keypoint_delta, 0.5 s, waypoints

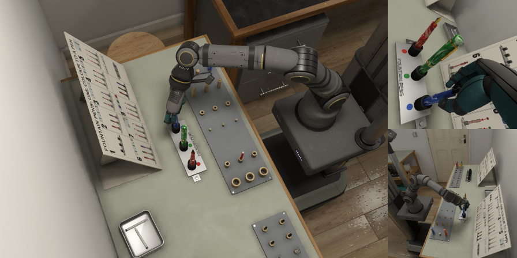R -20 1183 607, 0 100 2, -45 2 -90, 21, tips 12 23 104, 17 57 105, 3 57 105. Base. Camera 2148, 3 90 43, 100 -3 0

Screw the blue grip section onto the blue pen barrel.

R499502506476501504528499488t500500500i500501500m500500500 B500500500
